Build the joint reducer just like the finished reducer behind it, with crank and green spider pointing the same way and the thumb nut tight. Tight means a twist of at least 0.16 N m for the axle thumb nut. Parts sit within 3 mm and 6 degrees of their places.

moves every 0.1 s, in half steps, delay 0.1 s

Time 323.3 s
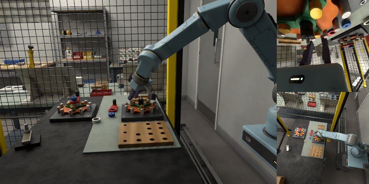C516 R489564452459586530438498421026e579482413

R470472477498486495500
R453486465497478490506
R444498460498476489500
R444502460497474490504
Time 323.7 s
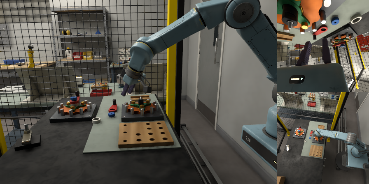C516 R481560445460589523450500414032e575485416

R445506458495474490500
R447512458495476490503
R448520455497476490500
R452524454497476490500
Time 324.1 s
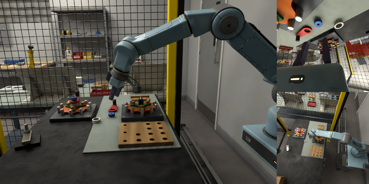C516 R469562436464592514467501406039e566495419

R456528455497476490500
R459532458496478492503
R466536465496482494500
R471536473498488495500
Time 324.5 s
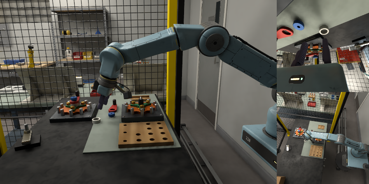C516 R460569427468595506483500402042e557508420

R478534484499494497500
R484530490
R491520497
R494512500
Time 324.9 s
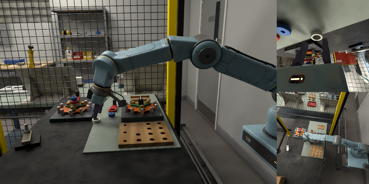C516 R457575425470595505485500401042e553516421

hold
R500502500
hold
hold
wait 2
